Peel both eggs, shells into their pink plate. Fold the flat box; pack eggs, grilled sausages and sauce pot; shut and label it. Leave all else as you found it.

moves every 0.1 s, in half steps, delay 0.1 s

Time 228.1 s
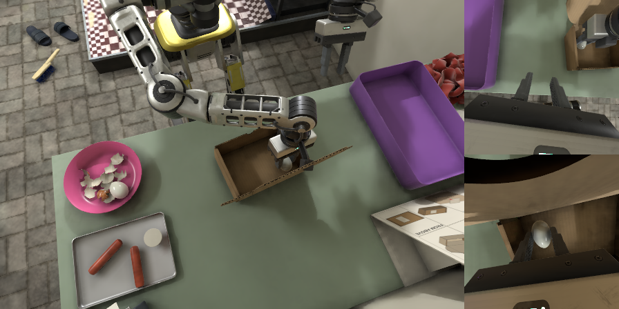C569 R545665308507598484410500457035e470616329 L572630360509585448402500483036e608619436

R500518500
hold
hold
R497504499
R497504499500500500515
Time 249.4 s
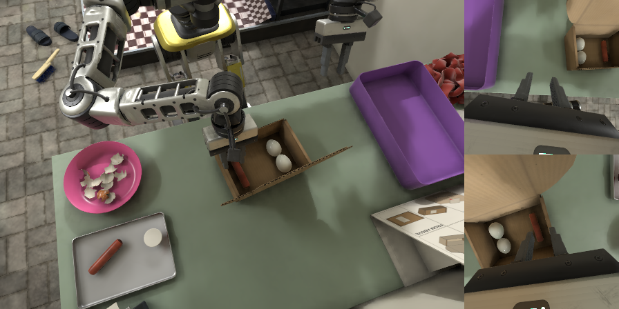C569 R504643299510595471405500468032e429609319 L572630360509585448402500483036e608619436

R401492470503540501500
R403496464503538501500
R409500454503536501500
R416506443503532501500
R423510437502528499500
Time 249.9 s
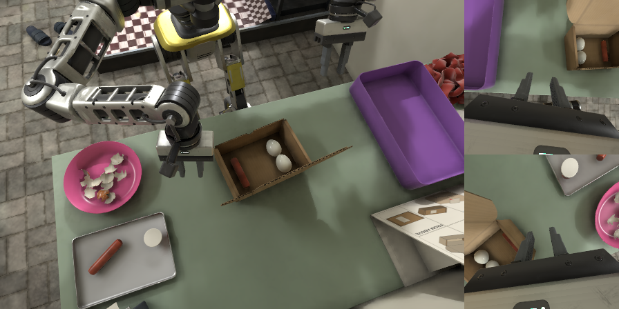C569 R477641288499596472400501506032e409609323 L572630360509585448402500483036e608619437

R427512433502528499500
R425512429501528502500e474492510
R426512431501526502500
R426512431500526500500
R429512432500528500500
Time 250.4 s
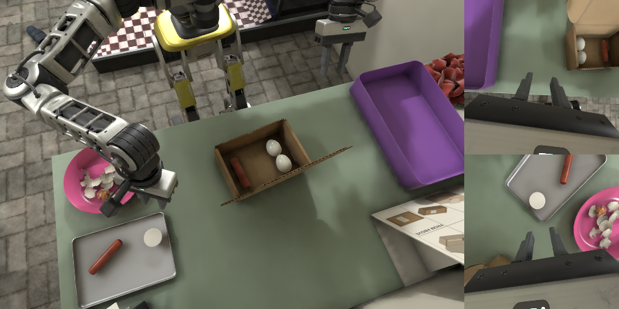C569 R458644272493597475404500528032e404608325 L572630360510585448402500482036e608619436

R428514430500528500500
R428512430502526499500
R426514431503526501500
R428512430501526502500
R428512430500528500500
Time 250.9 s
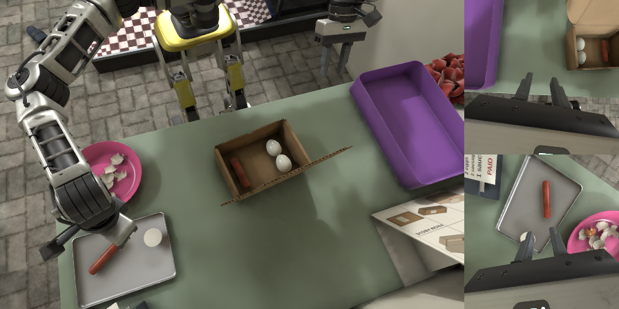C569 R437648253487597480415500553032e407608324 L572630360510585448402500483036e608619436

R445508446500522500500
R475504475498510501500
R496500493
hold
hold
